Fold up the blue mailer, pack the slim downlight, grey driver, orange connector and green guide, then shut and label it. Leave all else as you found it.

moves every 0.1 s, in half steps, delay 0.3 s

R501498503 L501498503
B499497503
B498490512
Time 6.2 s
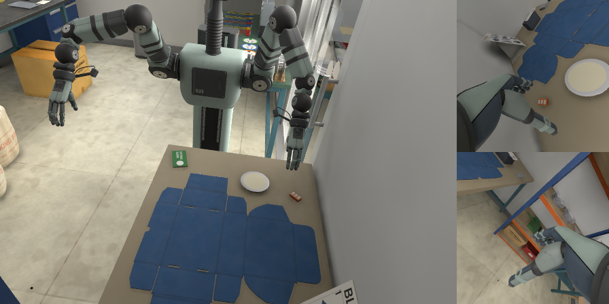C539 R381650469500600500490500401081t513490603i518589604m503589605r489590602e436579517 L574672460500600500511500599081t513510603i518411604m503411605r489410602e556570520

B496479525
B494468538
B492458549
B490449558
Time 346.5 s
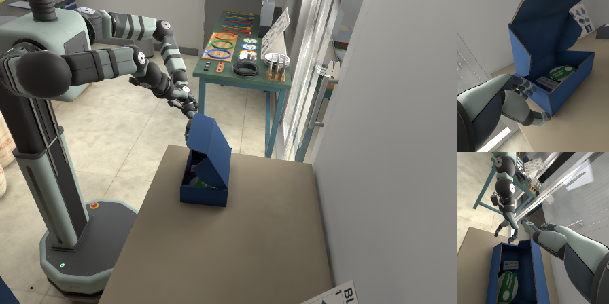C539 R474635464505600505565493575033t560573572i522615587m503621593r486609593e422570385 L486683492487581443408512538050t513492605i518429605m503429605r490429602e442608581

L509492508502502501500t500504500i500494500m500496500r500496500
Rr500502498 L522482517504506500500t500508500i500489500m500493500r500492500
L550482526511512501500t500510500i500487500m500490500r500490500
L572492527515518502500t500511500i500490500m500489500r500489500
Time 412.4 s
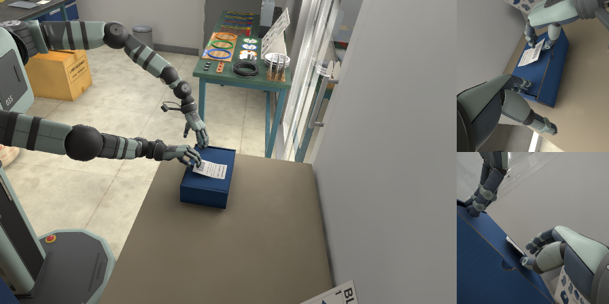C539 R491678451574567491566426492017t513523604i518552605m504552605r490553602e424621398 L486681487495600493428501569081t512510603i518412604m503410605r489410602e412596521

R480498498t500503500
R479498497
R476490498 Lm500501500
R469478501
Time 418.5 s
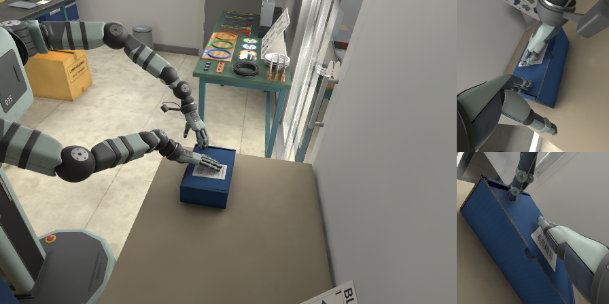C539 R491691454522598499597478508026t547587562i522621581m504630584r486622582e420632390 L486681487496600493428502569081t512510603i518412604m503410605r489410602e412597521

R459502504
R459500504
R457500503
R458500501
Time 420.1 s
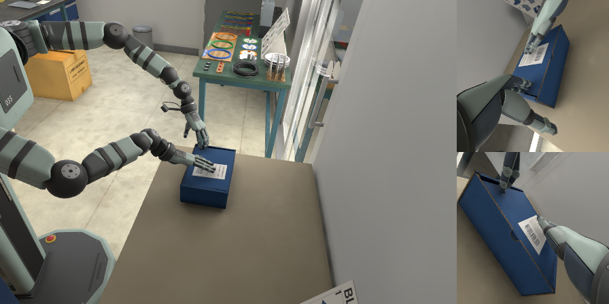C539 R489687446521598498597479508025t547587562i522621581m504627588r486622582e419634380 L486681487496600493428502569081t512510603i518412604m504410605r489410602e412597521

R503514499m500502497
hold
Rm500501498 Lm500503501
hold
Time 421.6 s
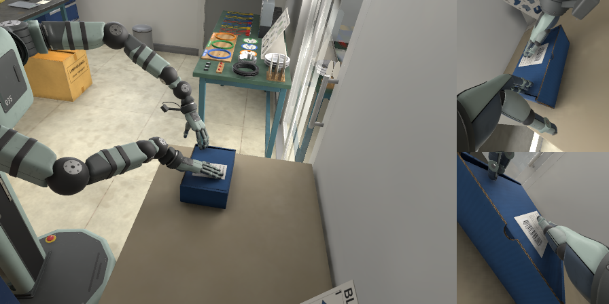C539 R493691444522598501597478508027t547587562i522621581m504631583r485622582e420634380 L486681487496600493428502569081t512510603i518412604m503411605r489410602e412597521

R459500504m500498504
R456502505500502500500m500500503
R456502505i500499501
R456500505
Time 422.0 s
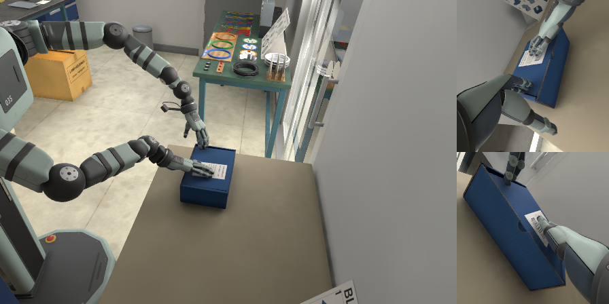C539 R483692446521598502597479507026t547587562i522621580m504630582r485623580e417637376 L486681487496600493428502569081t512510603i518412604m504411605r489410602e412597521

R457500503
R461496503m500498503
R470486504 Lm500502500
R475474500m500498503
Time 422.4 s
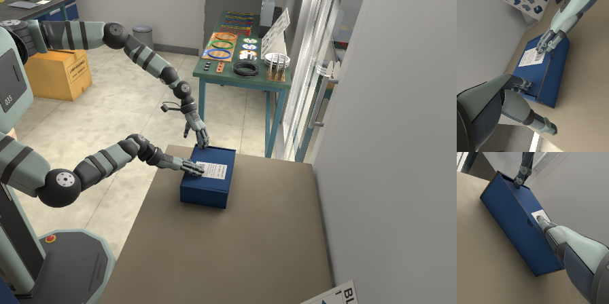C539 R475692447522598502597478507026t547587562i522621581m504631583r485623580e416638375 L486681487496600493428502569081t512510603i518412604m503411605r489410602e412597521

R475462495m500499501
R466452487
R451444481m500501499
R438440479m500501499
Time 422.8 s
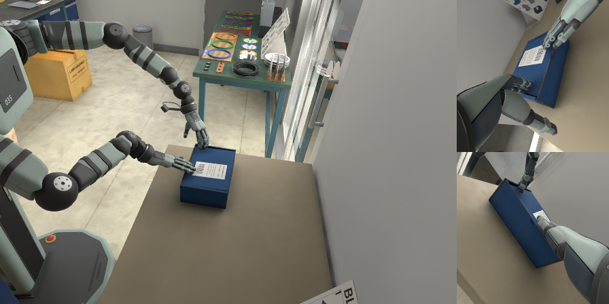C539 R469689448521598502597479507025t547587562i522621581m504629586r485623580e415640373 L486682487496600493428502569081t512510603i518412604m504410605r489410602e412597521

R433438476
R446450478
R472474489 Lm500502502
hold
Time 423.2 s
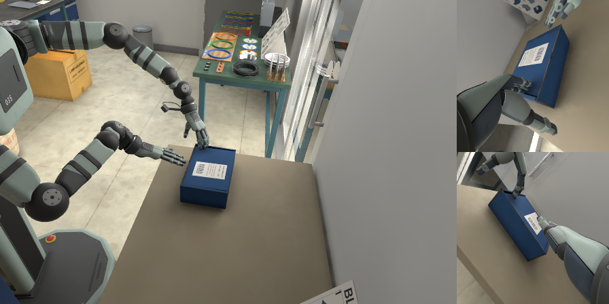C539 R459678445521598502597479507025t547587562i522621581m504629586r485623580e409646369 L486682487496600493428502569081t512510603i518412604m504410605r489410602e412597521

hold
Lm500503501
hold
hold
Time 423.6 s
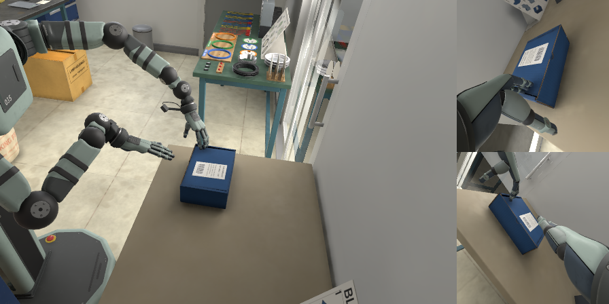C539 R452672442521598501597479507025t547587562i522621581m504629586r485623580e402651369 L486681487496600493428502569081t512510603i518412604m504410606r489410602e412597521

R500500500
Lm499502500
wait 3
L496486500
L491466504
L473444515m500500501
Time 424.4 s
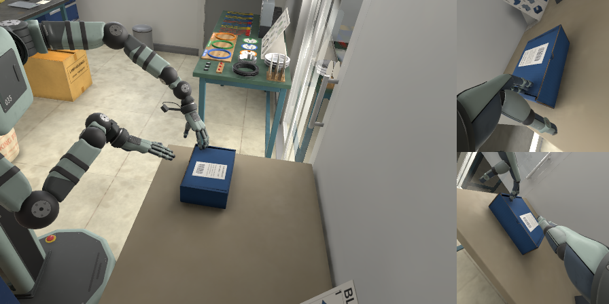C539 R452672442521598501597479507025t547587562i522621581m504629586r485623580e403651369 L486682487496600493428502569081t512510603i518412604m503411605r489410602e412597521

R496498500 L450436527m501498500
L434430539e450436564
L428432542e443444564
L428434542e436448560
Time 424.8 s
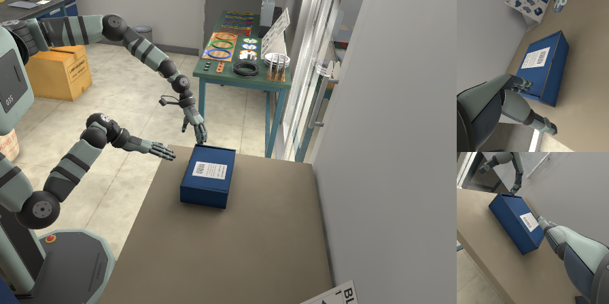C539 R453672442521598501598479507025t547587562i522621581m504629586r485623580e403651369 L481672490495600494428501569081t512510603i518412604m503411606r489410602e408587527

L433440538
L457464524
hold
hold
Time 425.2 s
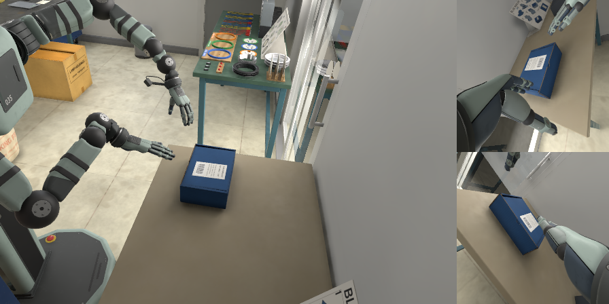C539 R452672442521598501597479507025t547587562i522621581m504629586r485623580e403651369 L468660498495600493428501569081t512510603i518412604m504410606r489410602e398578538

hold
hold
hold
hold
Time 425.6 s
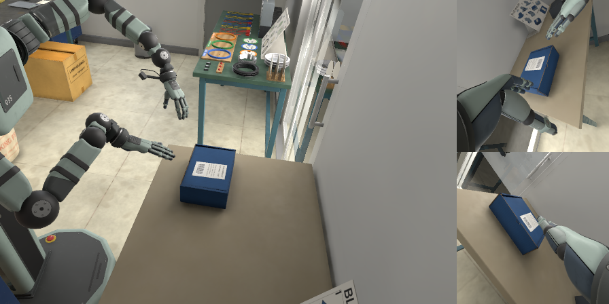C539 R452672442521598501598479507025t547587562i522621581m504629586r485623580e403652369 L465658500495600493428501569081t512510603i518412604m504410606r489410602e392574542

hold
hold
hold
hold
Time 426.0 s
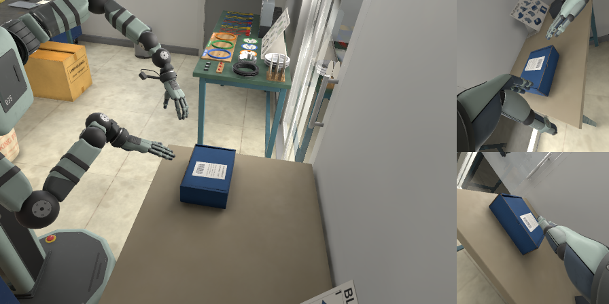C539 R452672442521598501597479507025t547587562i522621581m504629586r485623580e403652369 L465658501495600493428501569081t512510603i518412604m504410606r489410602e392574542

L497498498
hold
hold
hold
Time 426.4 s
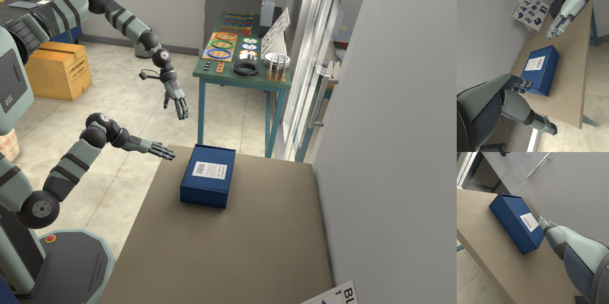C539 R452672442521598501597479507025t547587562i522621581m504629586r485623580e403652369 L465658500494600493428501569081t512510603i518412604m504410606r489410602e392574542

hold
hold
hold
hold
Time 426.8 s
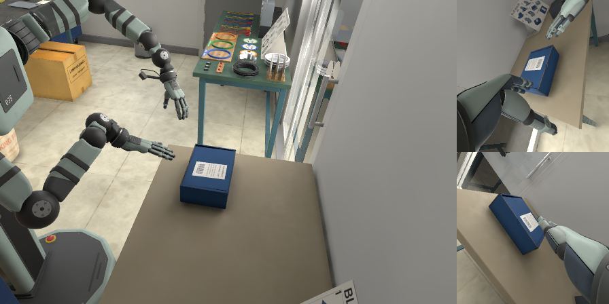C539 R452672442521598501597479507025t547587562i522621581m504629586r485623580e403652369 L465658501495600493428501569081t512510603i518412604m504410606r489410602e392574542

done
